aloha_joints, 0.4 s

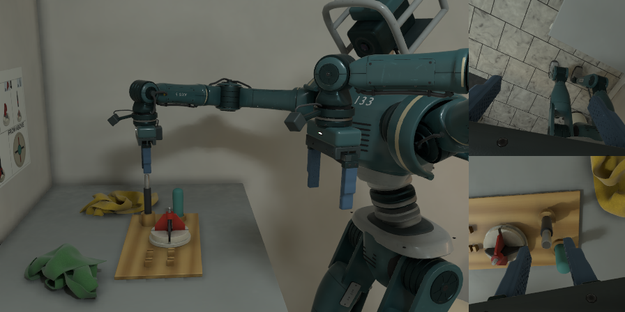R joints 89 43 -82 70 -93 97 -150, 566 -304 1033, 0 0 -100, -4 -100 0, 42. L joints -20 118 39 129 -60 86 -128, 315 272 1128, 0 0 -100, 0 -100 0, 110. Torso joints 431. Base. Camera 723 994 1401, -29 -92 -25, -95 30 1
[-0.341, 2.053, 0.679, 2.253, -1.039, 1.500, -2.235, 1.00, 1.557, 0.742, -1.430, 1.225, -1.625, 1.690, -2.618, 0.38, 0.431, 0.000, 0.000, 0.000]

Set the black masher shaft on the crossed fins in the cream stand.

[-0.342, 2.054, 0.679, 2.252, -1.039, 1.499, -2.236, 1.00, 1.543, 0.742, -1.434, 1.233, -1.632, 1.675, -2.611, 0.38, 0.431, 0.000, 0.000, 0.000]
